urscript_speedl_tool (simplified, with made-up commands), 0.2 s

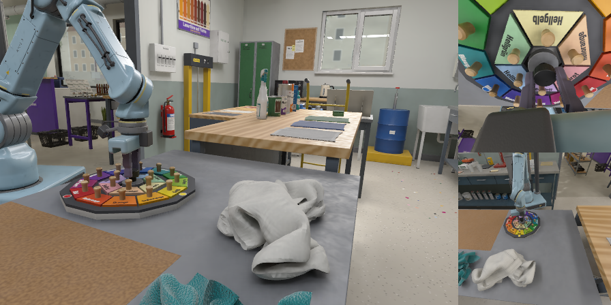R -227 210 697, 1 100 0, -16 0 -99, 29. Base. Camera 268, 1 23 97, 100 -3 0

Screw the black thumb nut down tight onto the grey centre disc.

speedl(in_tool([0.004, 0.000, 0.003, -0.04, 0.02, 0.25]), a=5)
rq_move(171)
set_base([0.000, 0.000, 0.00])
